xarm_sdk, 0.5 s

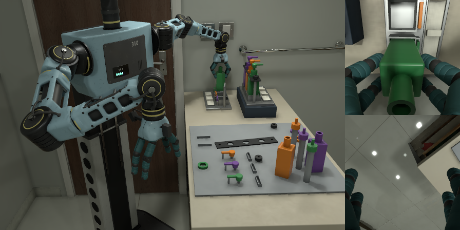R 471 -230 247, 0 0 -100, 0 100 0, 112, tips 19 -66 131, 19 66 131, -19 66 131, -19 -66 131. L 21 776 134, 0 0 -100, -76 -65 0, 43, tips 18 29 130, 19 -30 131, -19 -31 131, -19 29 131. Base. Camera 987 -733 720, -61 67 -43, 76 65 -4
right.set_servo_cartesian([470.6, -230.4, 247.2, -179.9, -0.1, 180.0])
right.set_gripper_position(850)
right.move_thumb(18.6, -65.9, 131.2)
right.move_index(18.6, 65.7, 131.2)
right.move_middle(-18.6, 65.7, 131.2)
right.move_ring(-18.6, -65.7, 131.2)
left.set_servo_cartesian([21.2, 776.4, 133.7, 180.0, -0.2, -49.5])
left.set_gripper_position(329)
left.move_thumb(18.4, 29.2, 130.4)
left.move_index(18.6, -30.2, 130.7)
left.move_middle(-18.6, -30.5, 130.9)
left.move_ring(-18.6, 29.0, 130.7)
base.move(0.0, 0.0, 0.0)

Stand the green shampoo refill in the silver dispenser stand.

right.set_servo_cartesian([470.7, -230.5, 247.1, -180.0, -0.1, 180.0])
left.set_servo_cartesian([22.1, 776.6, 121.0, 180.0, 0.0, -49.5])
left.set_gripper_position(217)
left.move_thumb(18.4, 9.0, 125.2)
left.move_index(18.6, 2.5, 117.9)
left.move_middle(-18.6, 2.2, 119.0)
left.move_ring(-18.6, -2.6, 118.8)
base.move(-0.2, 0.0, 0.0)
